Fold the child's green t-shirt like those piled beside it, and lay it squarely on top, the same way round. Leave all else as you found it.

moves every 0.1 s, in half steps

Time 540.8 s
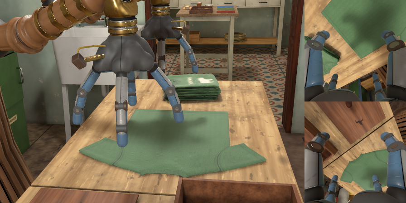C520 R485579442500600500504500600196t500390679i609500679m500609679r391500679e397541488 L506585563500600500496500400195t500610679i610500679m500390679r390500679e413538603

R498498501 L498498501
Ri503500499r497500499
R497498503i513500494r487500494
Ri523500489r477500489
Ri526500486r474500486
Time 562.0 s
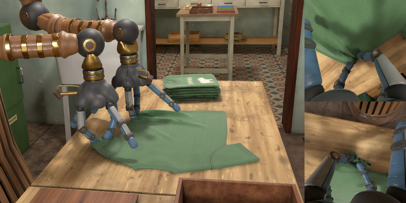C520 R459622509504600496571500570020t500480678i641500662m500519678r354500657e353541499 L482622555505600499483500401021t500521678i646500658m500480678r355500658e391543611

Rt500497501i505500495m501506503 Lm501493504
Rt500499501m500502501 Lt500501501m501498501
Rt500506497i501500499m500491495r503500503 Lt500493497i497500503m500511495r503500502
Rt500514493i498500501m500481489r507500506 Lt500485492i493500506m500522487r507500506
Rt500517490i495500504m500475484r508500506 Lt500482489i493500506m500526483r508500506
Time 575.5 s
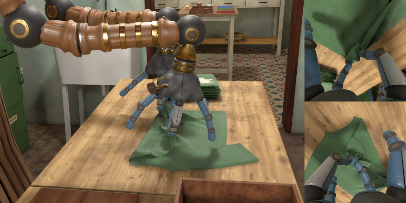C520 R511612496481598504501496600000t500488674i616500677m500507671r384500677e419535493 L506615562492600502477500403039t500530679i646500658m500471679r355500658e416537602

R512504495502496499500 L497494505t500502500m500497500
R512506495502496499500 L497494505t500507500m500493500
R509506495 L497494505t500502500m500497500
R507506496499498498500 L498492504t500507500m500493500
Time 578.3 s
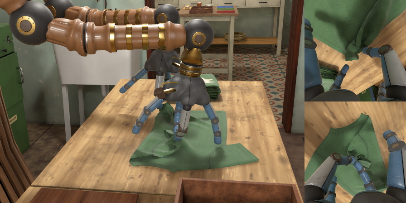C520 R514614494481598504497496600000t500488674i616500677m500507672r384500677e423534492 L506612563494600502474501403069t500544679i646500658m500456679r355500658e414538603

L493484501502514490500t500494498i497500502m500508498r502500502
L496482501501516489500t500498499i499500500m500503499r500500499
L494484502501518489500t500494498i496500503m500509497r502500502
L491486502503520487500t500502501i502500498m500499501r499500499
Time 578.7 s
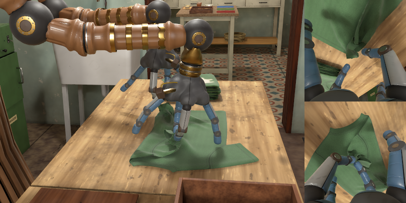C520 R514614494481598504497496600000t500488674i616500677m500507672r384500677e423534492 L505609563502600504462504407058t500540677i643500659m500462677r357500661e408540605

L490486500501522486500t500496499i499500502m500507498r499500499
L488492502503522485500t500502502i503500498m500498502r497500497
L488496502507524484500t500498500i501500500m500503500
L487500500512526483500t500492497i496500503m500511496r500500499
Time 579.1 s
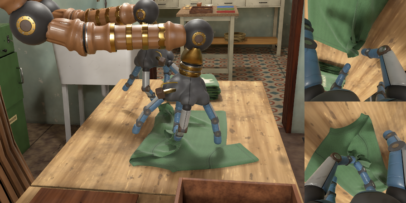C520 R514614494481598504497496600000t500488674i616500677m500507672r384500677e423534492 L504607563514599505447512416055t500539678i646500658m500464678r358500661e400542608

R498498501 L486502499513526481500t500497501i500500499m500500501r496500496
L485502497515526480500t500499502m500498503
L481504495518528480500t500503502m500494503
L479504494519528479500t500494498i505500496m500509497r496500497
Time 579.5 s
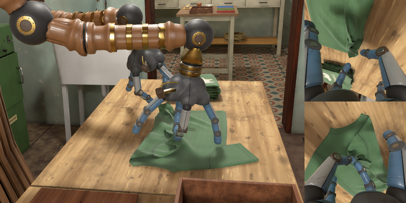C520 R514614494481598504497496600000t500488674i616500677m500507672r384500677e423534492 L501607563530595512434529431050t500535679i640500663m500465679r359500662e391543610

L480504498519528479500t500497500i506500495m500503500r495500495
L483506498516528479500t500497501m500503501
L484508500516528479500t500499500m500501500r498500498
L488510502516524482500t500491496i498500502m500514494r504500503
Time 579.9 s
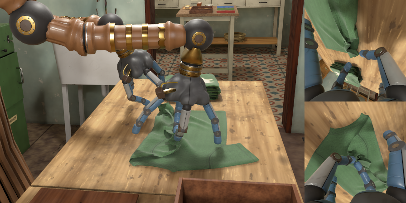C520 R514614494481598504497496600000t500488674i616500677m500507672r384500677e423533492 L498609562547587516427548451042t500531679i645500658m500470678r355500658e382543614

L494510499514520483500t500498500i501500499m500501500r499500499
L497512500514516486500t500499500i499500500m500502500r500500501
L497512500511512488500t500493497i497500502m500509496r504500503
L499512498510508490500t500502501i501500499m500497501r499500499
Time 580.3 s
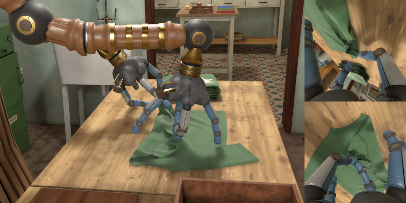C520 R514614494481598504497496600000t500488674i616500677m500507672r384500677e423533492 L498611562558580518427560467029t500526676i643500660m500477676r357500660e378543616

L500514500510508490500t500498500i499500501m500503499r501500501
L501514502510508490500t500504503i503500498m500492504r496500497
L500516503508508491500t500499500i501500500m500501500r499500500
L501512502506506492500t500494497i494500505m500509496r506500505
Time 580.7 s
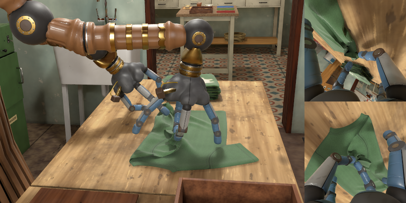C520 R514614494481598504497496600000t500488674i616500677m500507672r384500677e423533492 L499614562565574520430567475031t500527678i646500658m500475677r355500658e377543617

L503510503506506492500t500501501i500500499m500497502r499500499
L501506502i504500496
L497504503502502499500i507500494r495500496
Lt500502501r495500496
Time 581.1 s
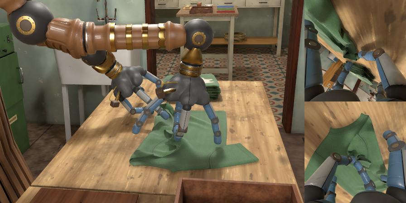C520 R514614494481598504497496600000t500488674i616500677m500507672r384500677e423533492 L499616562568571520432570480034t500527679i642500661m500473679r357500660e376543617

L498498501i505500496r497500497
Li502500498
Lr498500498
hold
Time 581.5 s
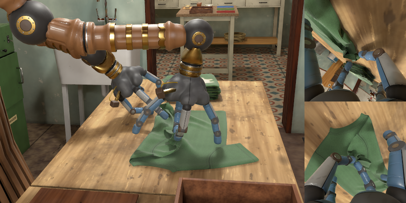C520 R514614494481598504497496600000t500488674i616500677m500507672r384500677e423533492 L499616562568571520432570480035t500528679i646500658m500473679r357500660e376543617

L503498503
L508500506
L512500508
L515500509
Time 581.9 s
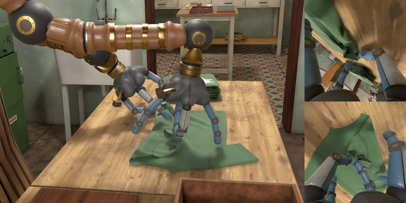C520 R514614494481598504497496600000t500488674i616500677m500507672r384500677e423533492 L501616563568571520432570480035t500528679i646500657m500473679r356500660e377543617

L515498506
L514498504
L511498507
L508498506
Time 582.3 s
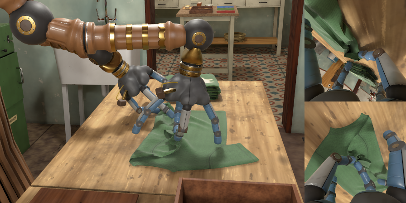C520 R514614494481598504497496600000t500488674i616500677m500507672r384500677e423533492 L505616565568571520432570480035t500528679i646500657m500473679r356500660e379543616

hold
hold
L498498501
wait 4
L499500496
L501500492t500497500m500503500r498500498
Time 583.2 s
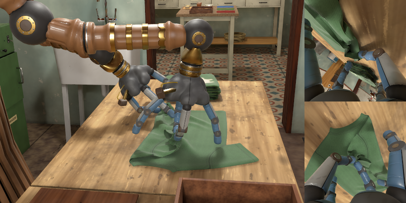C520 R514614494481598504497496600000t500488674i616500677m500507672r384500677e423533492 L505616565568571520432570480035t500528679i646500657m500473679r356500660e379543616

L502498490t500495498i498500501m500507497
L501496492t500498500i499500500m500502500
Lt500495498i499500501m500506497r498500498
Lt500491496i496500503m500512494r501500501
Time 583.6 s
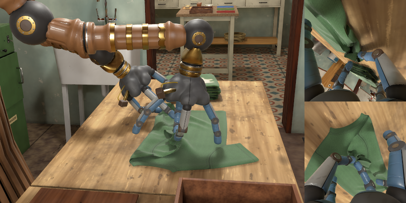C520 R514614494481598504497496600000t500488674i616500677m500507672r384500677e423533492 L506616563568571520432570480027t500524678i645500658m500477678r358500661e381543615

L498498501t500499499i501500500m500502499r497500497
Lt500494497i497500503m500509496r499500499
Lt500502503i503500498m500495505r496500496
Lt500497499i499500501m500505498r497500497
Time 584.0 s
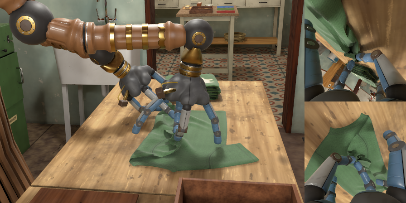C520 R514614494481598504497496600000t500488674i616500677m500507672r384500677e423533492 L506616563568571520432570480013t500517676i643500661m500485675r359500662e381543615

Lt500505503i503500497m500494504r495500495
Lt500498499i502500498m500504498r496500496
Lt500491496i497500502m500512494r500500499
Lt500498501i503500497m500500502r494500495
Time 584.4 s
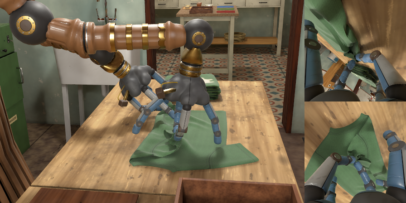C520 R514614494481598504497496600000t500488674i616500677m500507672r384500677e423533492 L506616563568571520432570480003t500514675i639500663m500490673r362500664e381543615

Lt500501503r493500494
Lt500500501i506500495m500500501r494500495
Lt500487492i501500499m500519488r501500501
Lt500498499i504500496m500502499r499500499
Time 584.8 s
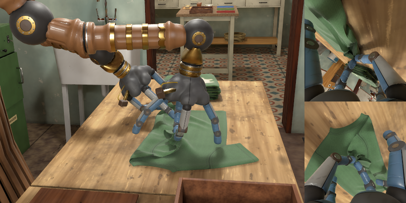C520 R514614494481598504497496600000t500488674i616500677m500507672r384500677e423533492 L506616563568571520432570480000t500509674i642500661m500495672r357500660e381543615

Lt500495498i500500499m500507496r501500501
Lt500488493i494500504m500516489r504500503
Lt500482488i492500506m500524482r508500506
Lt500506505i505500496m500491507r496500496
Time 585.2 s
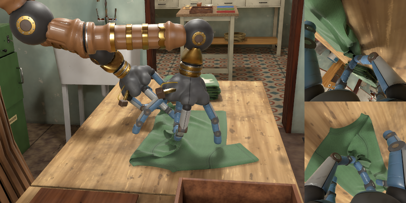C520 R514614494481598504497496600000t500488674i616500677m500507672r384500677e423533492 L506616563568571520432570480000t500509674i637500664m500495672r362500664e381543615

Lt500503502i507500495m500496503r494500495
Lt500492495i501500500m500511493r499500500
Lt500480487i492500506m500526480r508500506
Lt500481487i492500506m500526480r508500506
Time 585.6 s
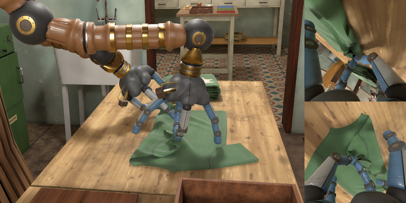C520 R514614494481598504497496600000t500488674i616500677m500507672r384500677e423533492 L506616563568571520432570480000t500508675i638500664m500495673r362500664e381543615

Li492500506r508500506
Li492500505r508500505
Li492500505r508500505
Li492500505r508500505
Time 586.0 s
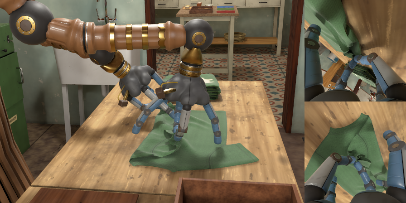C520 R514614494481598504497496600000t500488674i616500677m500507672r384500677e423533492 L506616563568571520432570480000t500508675i629500670m500495673r372500670e381543615

Li492500505r508500505
Li491500505r509500505
Li493500504
Li495500502r504500502
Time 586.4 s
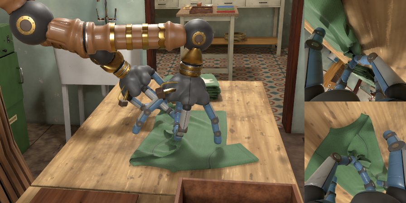C520 R514614494481598504497496600000t500488674i616500677m500507672r384500677e423533492 L506616563568571520432570480000t500508675i620500676m500495673r381500676e381543615

Li496500501r503500501
Li497500501r503500501
R491492502500504500500 L496498501r503500501
R485484504499506498500 L496496501
R481478505497506497500 L494494502500500503500
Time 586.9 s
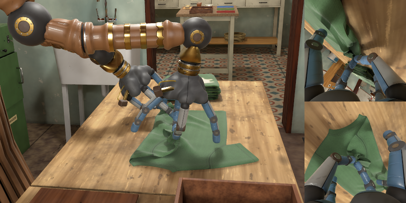C520 R513613494482598504499496600000t500488674i616500677m500507672r384500677e421534493 L506616563568571520432570480000t500508675i616500677m500495673r384500677e380543615

R479478507499506498500 L494492502
R477478506499508498500 L494492502498500501500
R474480506497510497500 L494492505500500503500
R469480507497510497500 L492492506498500504500t500505504i530500481m500492506r470500481
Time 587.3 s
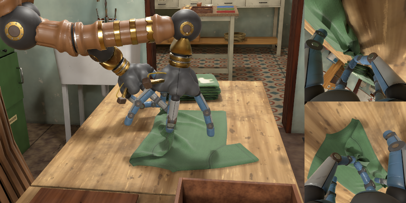C520 R508608495485599503506497600000t500488674i616500677m500507672r384500677e414537493 L505614563566573520430569480000t500508675i616500677m500495673r384500677e379543615

R465478508499510498500 L489494506t500503504m500495506
R464478509499510498500 L488494507500500503500t500501503m500497505r477500484
R460480512497510497500 L486492509500500503500t500497501i507500494m500502502
R459480513496512495500 L485492510500502503500t500495500m500504500
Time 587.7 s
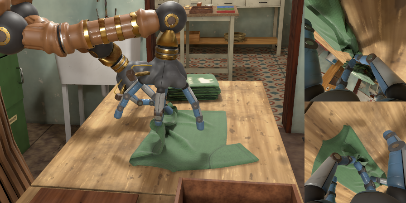C520 R501603497488599503514499599000t500488674i616500677m500507672r384500677e405540495 L502613565564574519429567479000t500510679i645500658m500491679r355500658e377543617

R456480513496514495500 L483494514500504503500t500496498m500507496
R450482512498514494500 L481494515498504501500t500486491i497500502m500522486r503500503
R446482513498514494500 L480496514498504501500t500477484i493500506m500534474r507500506
R445486514497516497500 L479496512500504503500t500475483i492500506m500537471r509500508
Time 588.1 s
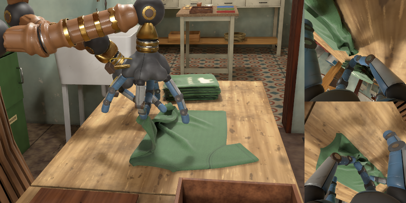C520 R490599500493600502524500597000t500488674i616500677m500507672r384500677e392543496 L498612567563576516427565481000t500507678i642500661m500494678r357500660e372543619

R445490514497516497500 L476496512500504503500i492500506r508500506
R446498513499512496500 L477500513500504503500t500476483i492500506r508500506
R448504512499508496500 L479502515500504503500i492500505r506500505
R450512512497508497500 L479502512500504503500i492500505
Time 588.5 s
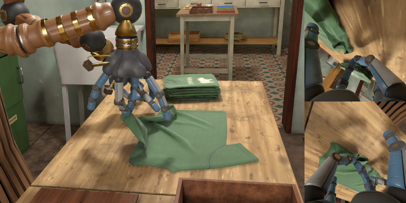C520 R480598502496600501533500594000t500488674i616500677m500507672r384500677e378543497 L494612570562577514425564483000t500506678i634500667m499494678r369500670e367542622

R453518513499508498500 L480504511500504503500i492500505r501500500
R455520511499508498500 L482506512498504501500i492500505r502500501
R458520512500508497500 L482506512498504501500i491500505r505500503
R459520510500508497500 L483506511500504503500r506500504
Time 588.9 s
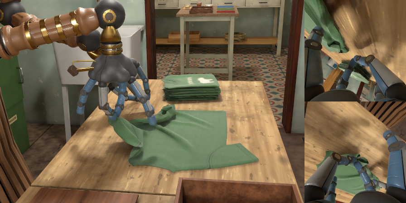C520 R469603505499600500540500592000t500488674i616500677m500507672r384500677e367543497 L490613572561578511423562485000t500506678i622500674m499494678r372500672e363542625

R462520508500506497500 L485506510501506502500i496500502r505500503
R467522507499506498500 L485506510i497500501r502500501e490496516
R468520505 L486506509500504500500i497500501
R474518506500504500500 L488506507r501500500
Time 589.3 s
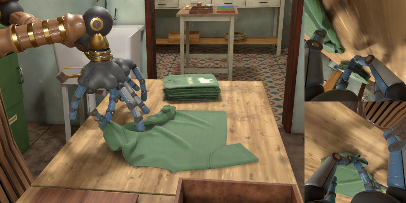C520 R463607507500600500544500590000t500488674i616500677m500507672r384500677e359542498 L487615574561579510422562488000t500506678i617500676m499494678r377500674e361541628

R477518506500504500500 L488506507500504500500
R483518504 L488504507i499500500r502500501
R484518503500502500500 L489504506500502500500r503500501
R486514501500504500500 L492504506500502500500r503500501
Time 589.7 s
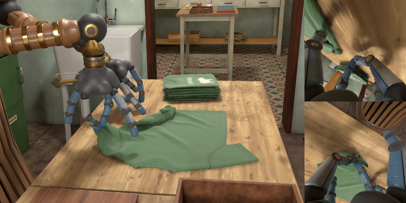C520 R459611508500600500546500589000t500488674i616500677m500507672r384500677e355541498 L485616576561579508422561490000t500506678i615500677m499494678r379500675e358540629

R490510503 L494504505500504500500r503500501
R494506502 L494500502r504500501
Lr503500501
hold
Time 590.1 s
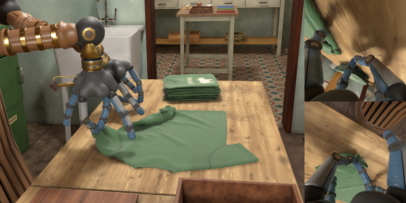C520 R457614508500600500547500588000t500488674i616500677m500507672r384500677e353541498 L484617577561579507421561491000t500506678i615500677m499494678r384500677e357540630

hold
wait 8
L506492495498498504500t500477483i501500500m501535472r499500500
L514484489498496510500t500483489i510500496m501526481r491500496
L519480485497494513500t500500497i517500491m501505494r480500489
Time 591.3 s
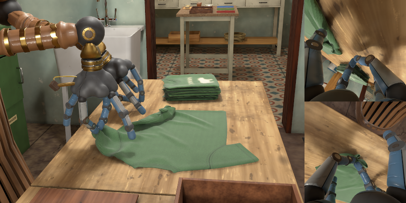C520 R457614508500600500547500588000t500488674i616500677m500507672r384500677e353541498 L485615575558581507420558490000t500506678i618500676m500494678r382500676e360540628

L519478482497494515500t500503501i518500489m500497500
L520478481497494518500t500509501i516500489m500491501r484500489
L525478480497494518500t500505501i515500489m500494501r486500489
L528480480495492519500t500508501i511500492m500491501
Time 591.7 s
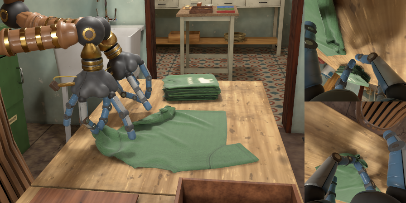C520 R457614508500600500547500588000t500488674i616500677m500507672r384500677e353541498 L490611571547588508414548485007t500514679i640500662m500487678r360500662e369542622

L528480480497492521500t500502500m500497500
L526484478496492524500t500506500m500493500
L527488476496492524500t500502500i502500498m500497500
L531492475495492522500t500507500m500492500
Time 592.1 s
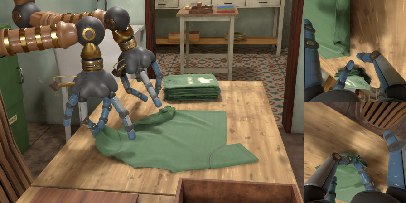C520 R457614508500600500547500588000t500488674i616500677m500507672r384500677e353541498 L496608566532595508408532478018t500519679i644500659m500481678r354500658e384543614

L534496475494492521500t500503500m500497500
L537498472494492521500t500507500m500493501
L540498473494492521500t500503500m500497501
L538500474492492519500t500507500m500492500
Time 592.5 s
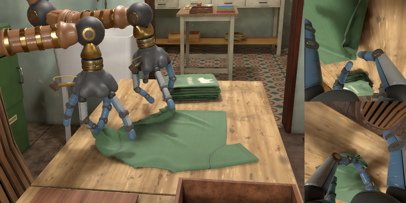C520 R457614508500600500547500588000t500488674i616500677m500507672r384500677e353541498 L502608561518598505406519472030t500525679i644500659m500476679r354500658e401541606

L531500475492494519500t500502500m500497500
L522500479492494519500t500506500m500493500
L514502486494494518500t500510500m500489500
L506506495496496511500t500515500m500485500
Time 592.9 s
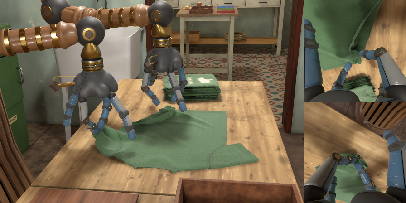C520 R457614508500600500547500588000t500488674i616500677m500507672r384500677e353541498 L508609555503600501406503466042t500531679i644500659m500469679r354500658e414538601

L500508500t500516500m500483500
L498512501t500511500
L497516503
L498520501
